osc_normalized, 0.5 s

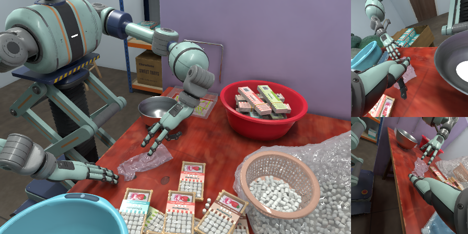R 376 -381 -4, -2 -3 -100, 62 79 -3, 30, tips 56 104 75, 27 143 97, 4 153 102, -18 145 97. L 548 -120 40, 6 7 -100, 58 81 9, 0, tips 56 -103 75, 27 -143 97, 5 -26 95, -17 -144 99. Camera 816 -736 575, -32 77 -55, 92 39 0

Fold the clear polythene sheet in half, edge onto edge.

[0.000, 0.000, 0.000, 0.000, 0.000, 0.000, 0.38, 0.000, 0.000, 0.000, 0.000, 0.000, 0.000, 0.000, 0.000, 0.000, 0.000, 0.000, 0.000, 0.021, -0.052, -0.142, 0.036, -0.045, -0.068, 0.99, 0.000, 0.000, 0.000, 0.000, 0.000, 0.000, 0.000, -0.005, -0.054, 0.000, 0.000, 0.000]
